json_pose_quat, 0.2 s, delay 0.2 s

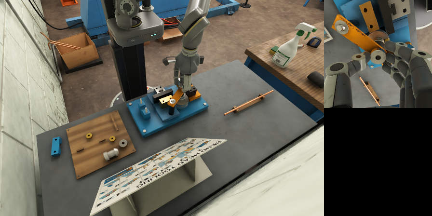R 533 70 170, 0 0 -100, -92 39 0, 32, tips 0 -28 176, 30 22 177, 0 27 178, -30 22 177. Base. Camera 967 -286 729, -51 29 -81, 47 88 2
{"arm": {"position": [0.533, 0.070, 0.170], "rotation": [0.001, -0.553, 0.833, 0.000], "gripper": 0.032, "thumb": [0.000, -0.028, 0.176], "index": [0.030, 0.022, 0.177], "middle": [0.000, 0.027, 0.178], "ring": [-0.030, 0.022, 0.177]}, "base": [0.000, 0.000, 0.000]}

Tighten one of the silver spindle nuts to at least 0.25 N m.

{"arm": {"position": [0.532, 0.070, 0.170], "rotation": [-0.002, -0.376, 0.927, 0.003], "gripper": 0.017, "thumb": [0.000, -0.020, 0.174], "middle": [0.000, 0.020, 0.176], "ring": [-0.030, 0.023, 0.177]}}
